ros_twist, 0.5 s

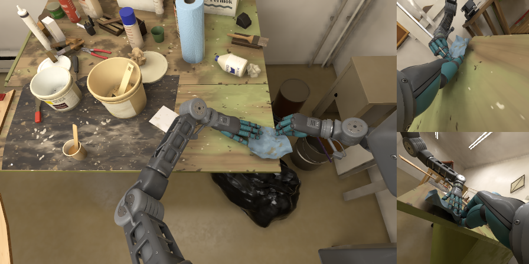R 496 -100 819, 27 56 -78, 33 71 62, 0, tips 16 40 125, 24 48 125, 7 48 126, -10 40 63. L 529 60 765, 5 -25 -97, 29 93 -23, 30, tips 55 -104 74, 27 -144 96, 5 -154 101, -17 -145 98. Base. Camera 145 215 1587, 46 -3 -89, -13 -99 -4

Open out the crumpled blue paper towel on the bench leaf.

right_twist: {linear: {x: 0.000, y: 0.000, z: 0.000}, angular: {x: 0.00, y: 0.00, z: 0.00}}
right_gripper: {position: 0.000}
right_thumb: {thumb_x: 0.000, thumb_y: 0.000, thumb_z: 0.000}
right_index: {index_x: 0.000, index_y: 0.000, index_z: 0.000}
right_middle: {middle_x: 0.000, middle_y: 0.000, middle_z: 0.000}
right_ring: {ring_x: 0.000, ring_y: 0.000, ring_z: -0.009}
left_twist: {linear: {x: 0.000, y: 0.000, z: 0.000}, angular: {x: 0.00, y: 0.00, z: 0.00}}
left_gripper: {position: 0.028}
left_thumb: {thumb_x: 0.000, thumb_y: 0.000, thumb_z: 0.000}
left_index: {index_x: 0.000, index_y: 0.000, index_z: 0.000}
left_middle: {middle_x: 0.000, middle_y: 0.003, middle_z: 0.000}
left_ring: {ring_x: 0.000, ring_y: 0.000, ring_z: 0.000}
cmd_vel: {linear: {x: 0.000, y: 0.000}, angular: {z: 0.000}}
